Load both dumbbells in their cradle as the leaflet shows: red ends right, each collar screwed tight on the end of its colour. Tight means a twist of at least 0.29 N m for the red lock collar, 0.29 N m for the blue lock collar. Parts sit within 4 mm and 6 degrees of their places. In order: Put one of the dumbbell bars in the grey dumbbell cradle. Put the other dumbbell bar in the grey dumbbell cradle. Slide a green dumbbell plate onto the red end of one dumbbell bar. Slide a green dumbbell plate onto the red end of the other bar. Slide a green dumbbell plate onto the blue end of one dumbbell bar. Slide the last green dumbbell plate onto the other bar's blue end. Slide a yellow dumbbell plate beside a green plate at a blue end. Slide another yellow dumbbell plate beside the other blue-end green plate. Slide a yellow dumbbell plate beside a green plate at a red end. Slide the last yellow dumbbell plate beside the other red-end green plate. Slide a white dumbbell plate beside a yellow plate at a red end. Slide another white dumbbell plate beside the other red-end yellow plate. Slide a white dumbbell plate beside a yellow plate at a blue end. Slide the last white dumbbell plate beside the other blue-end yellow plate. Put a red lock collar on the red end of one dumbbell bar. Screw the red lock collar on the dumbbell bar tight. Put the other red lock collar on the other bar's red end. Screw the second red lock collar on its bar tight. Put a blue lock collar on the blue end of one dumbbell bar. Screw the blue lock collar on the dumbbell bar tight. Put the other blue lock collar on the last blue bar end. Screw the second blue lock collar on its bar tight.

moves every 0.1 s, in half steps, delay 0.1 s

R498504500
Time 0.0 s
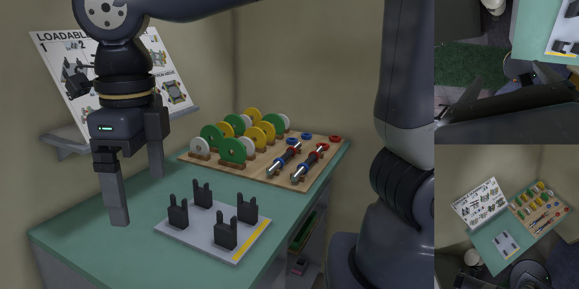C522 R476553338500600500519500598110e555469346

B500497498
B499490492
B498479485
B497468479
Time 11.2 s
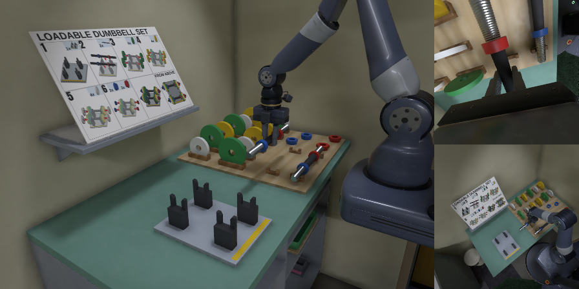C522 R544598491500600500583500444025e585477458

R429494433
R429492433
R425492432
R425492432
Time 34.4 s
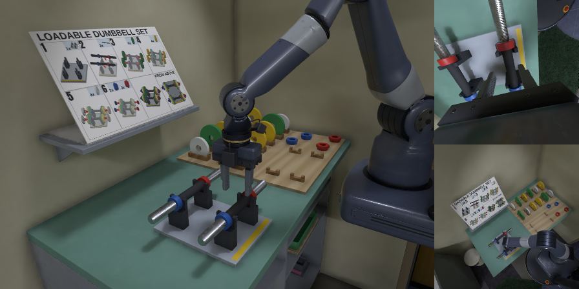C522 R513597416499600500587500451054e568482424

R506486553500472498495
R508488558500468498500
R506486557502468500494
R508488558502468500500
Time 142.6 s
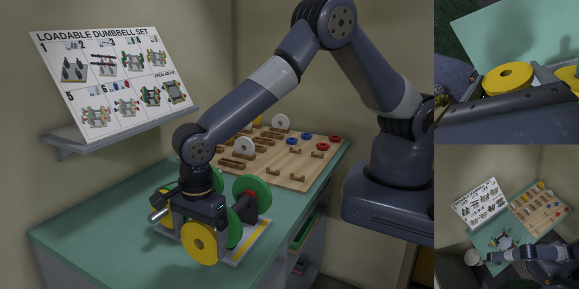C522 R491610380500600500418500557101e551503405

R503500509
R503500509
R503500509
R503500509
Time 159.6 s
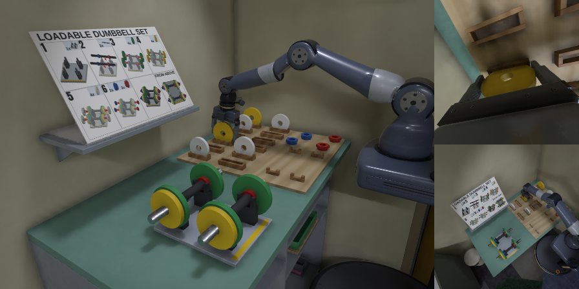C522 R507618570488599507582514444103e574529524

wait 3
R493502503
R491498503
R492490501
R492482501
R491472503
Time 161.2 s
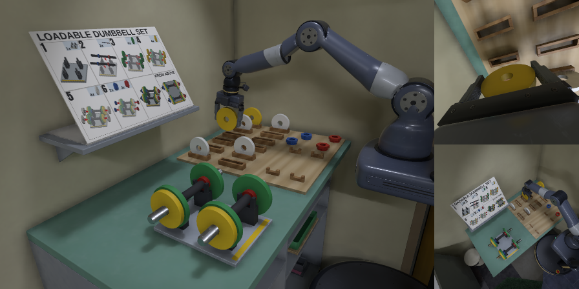C522 R512599565488599507582514444103e579514520

R519456452498500498500
R517466440497500495500
R517476428495500495500
R513488415495500493500
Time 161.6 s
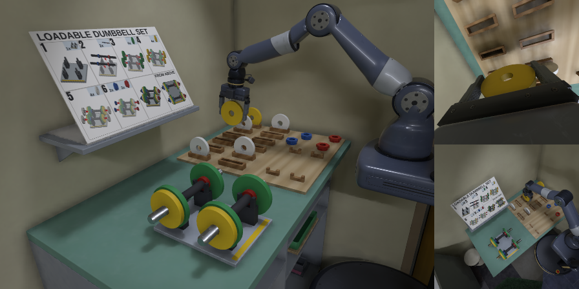C522 R517591553491599506582511444103e584502513

R512492409495502493500
R511496402495502493500
R510498404495500493500
R508504404495500493500
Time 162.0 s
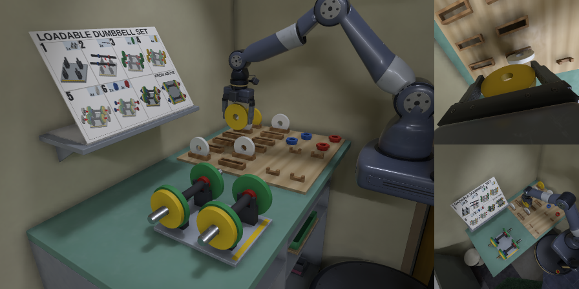C522 R520589533495600503582506443103e586494504

R501508409495500495500
R495514410497500495500
R490520416
R486528419498500498500
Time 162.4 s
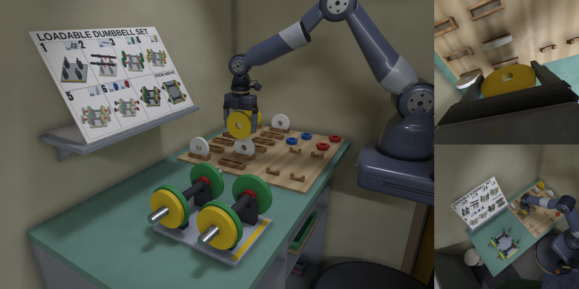C522 R521592512499600500582501443103e586491495

R481534422
R477538424
R477538426
R474536429
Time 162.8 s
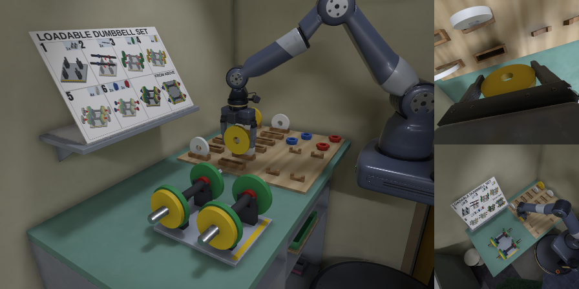C522 R518600495500600500582500443103e582493487

R476534434
R475532438
R474530444
R473524451
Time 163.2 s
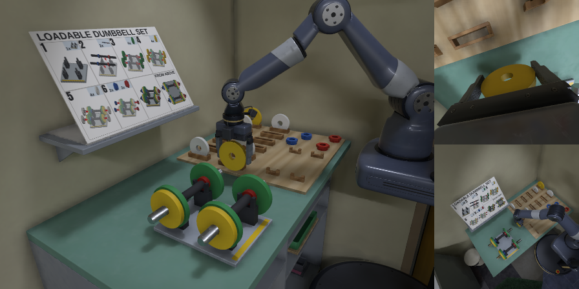C522 R514607482500600500582500443103e576498480

R476520460
R477512466
R478508470
R481504477
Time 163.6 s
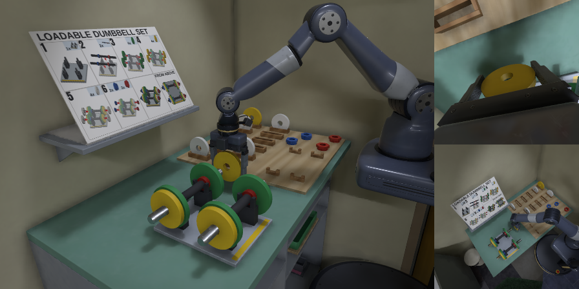C522 R509612472499600500582500443102e572504475

R483500481
R486498486
R487502490500502502460
R491498493498500500490
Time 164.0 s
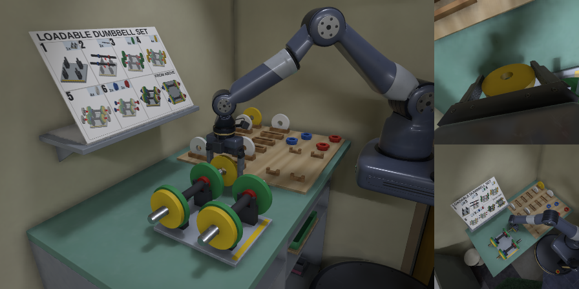C522 R506613468499600500582501443101e570506473

R493494495498500500490
R494494499500500500490
hold
hold
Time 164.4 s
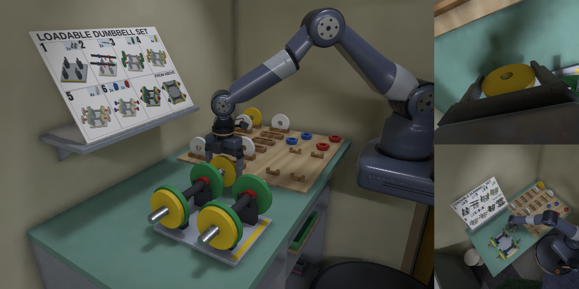C522 R505613467499600500582500443101e570506472

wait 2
R496498499
R496496499
R494494497
R490494497500498500500
R491496495
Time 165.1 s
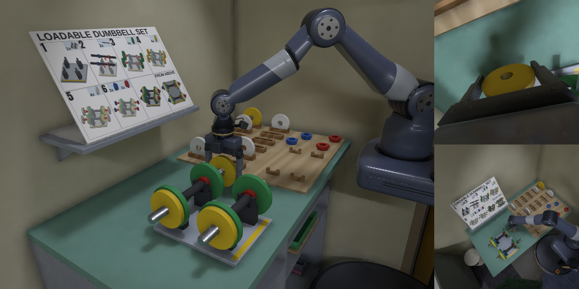C522 R505612467499600500582500443101e570506472

R491498493
R489496492
R489496492
R489498490
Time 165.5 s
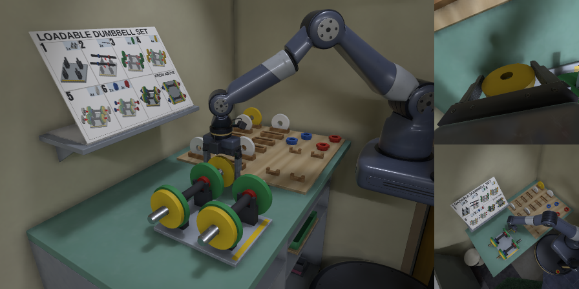C522 R504612465500600500582500443101e569507471

R490500488
R489500490
R489500492
R491500493
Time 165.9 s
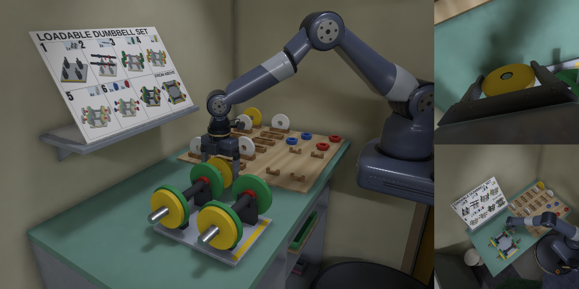C522 R502612463499600500582500443101e569508470

R491500493
R489500490
R489500490
R489500492
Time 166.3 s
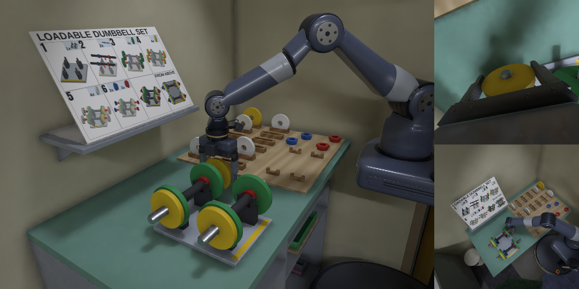C522 R501612461499600500582500443101e568510469

R491500493
R491500493
R489500490
R489500490
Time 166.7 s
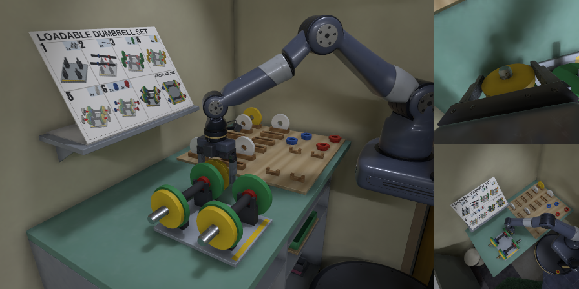C522 R499612459499600500582500443101e567511468

R489500490
R491500493
R489500490
R489500490
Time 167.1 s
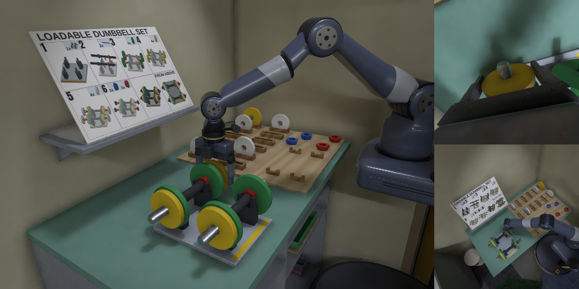C522 R498612457499600500582500443101e567512467

R489500490
R491500493
R489502492
R489502492
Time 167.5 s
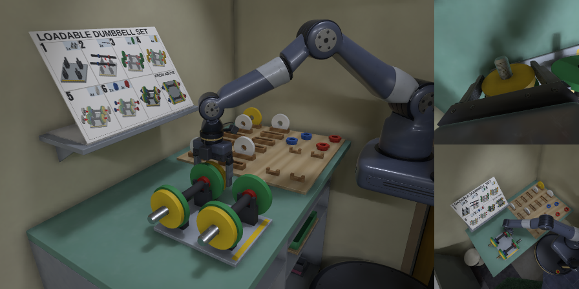C522 R497612455499600500582500443101e566513466

R489502490
R489502490
R489502490
R491502493
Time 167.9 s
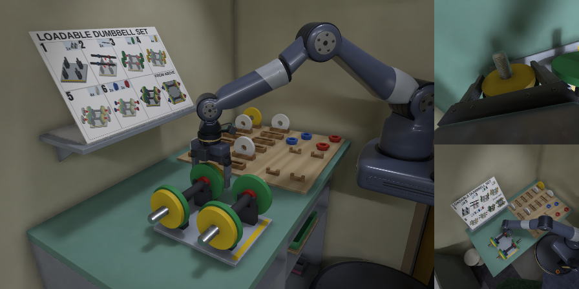C522 R495612453499600500582500443101e565515465

R491502493
R498500502
hold
hold
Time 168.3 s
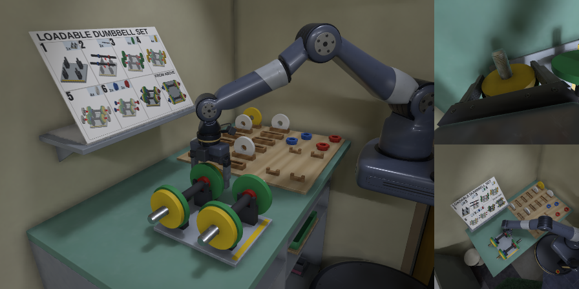C522 R495612452499600500582500443101e565515464

R496502501
hold
hold
R496504501500500500514
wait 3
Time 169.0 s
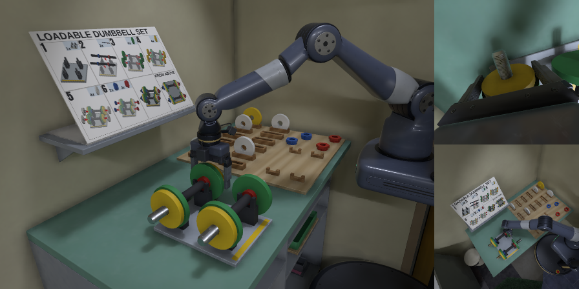C522 R495612452499600500582501443105e565515465

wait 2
R497502504
R499502506
R502500510
R506496515
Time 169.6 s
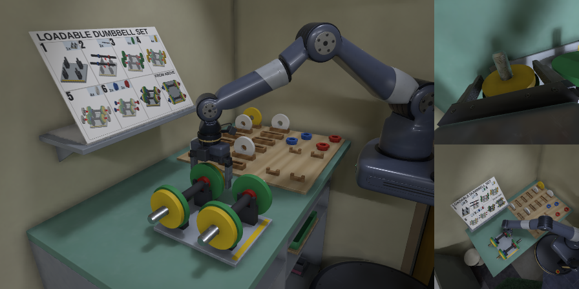C522 R495612453499600500582501443110e565515465

R511490524
R515484535
R520476543
R523468548
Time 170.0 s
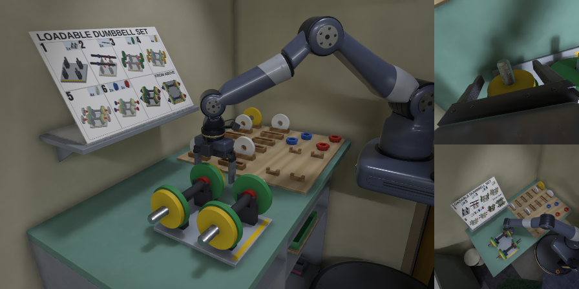C522 R498609458499600500582501443110e568511468

R528458555
R531454563500500498500
R530454567
R530458569
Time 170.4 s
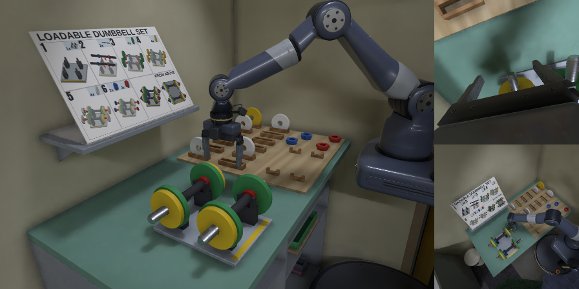C522 R505600470499600500582501443110e574501474

R529464575502500502500
R530472581503500505500
R529484589505500505500
R526492595505500505500
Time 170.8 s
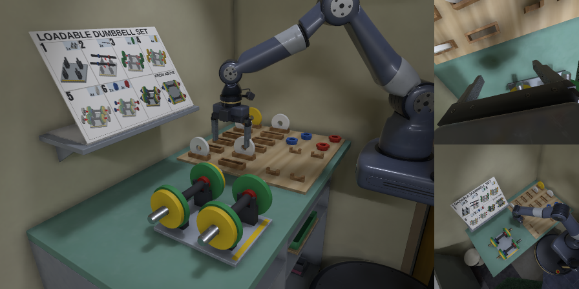C522 R512592486497600501582503443110e582492481

R528496599505500505500
R527498601505500507500
R527500601505500509500
R529500601507500507500
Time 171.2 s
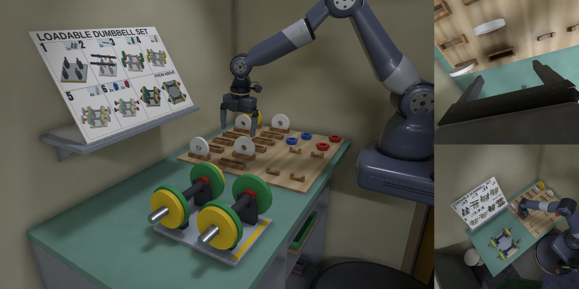C522 R519590507493600504582509444110e588488490

R527498603507500507500
R525498603505500507500
R525500601505500507500
R527500601507500507500
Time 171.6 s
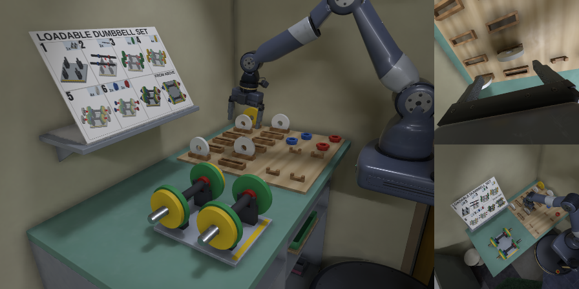C522 R526589529487599508581515444110e593486498

R529500601507500507500
R529498603507500507500
R527498601505500507500
R526500599505500507500
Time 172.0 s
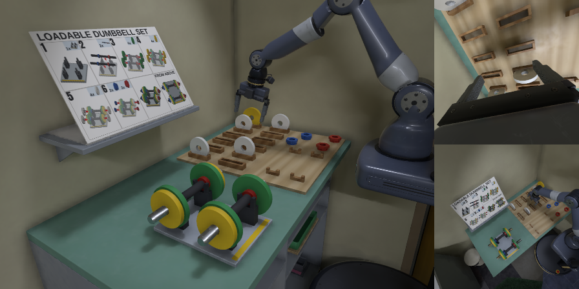C522 R533589551481597512581523445110e598487507

R522502596505500507500
R520502596503500505500
R520504596504500503500
R518506594
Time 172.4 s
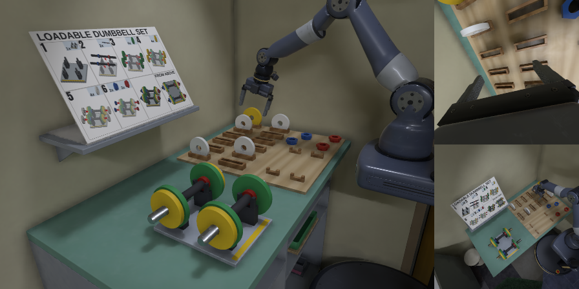C522 R539588572476596515579528446110e601490517

R517508589
R513508589
R513508589
R513508591
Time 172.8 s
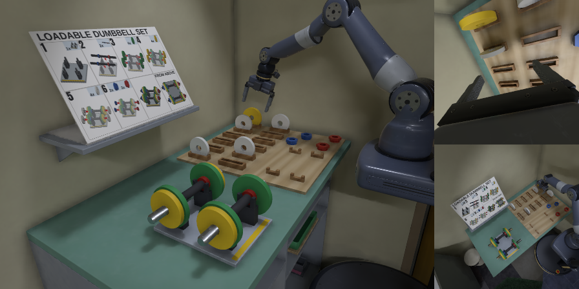C522 R543589589476596516579529446110e602497527

R513508589
R512510585
R507514574
R502520565
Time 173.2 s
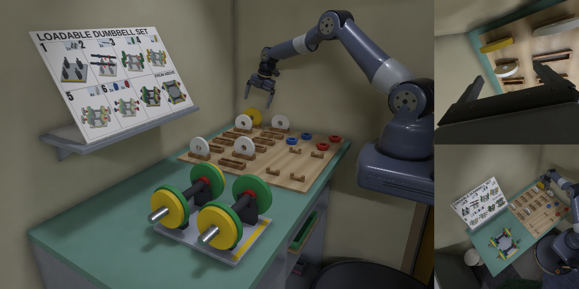C522 R547590608476596516579529446110e602508538

R499528550
R494534540
R490538527
R489540519
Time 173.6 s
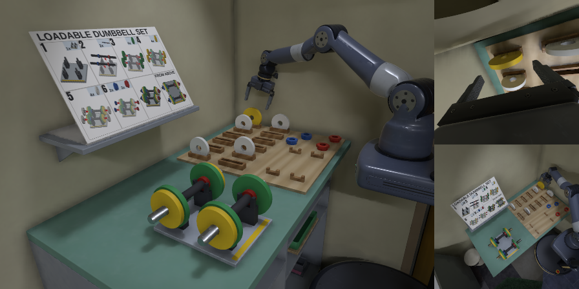C522 R548596621476596516579529446110e602519545

R488534514
R488528512
R491522509
R493514507
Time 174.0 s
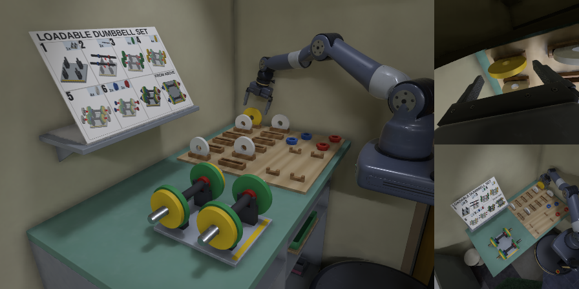C522 R547603623476596516579529446110e600526548

R493508507
hold
hold
hold
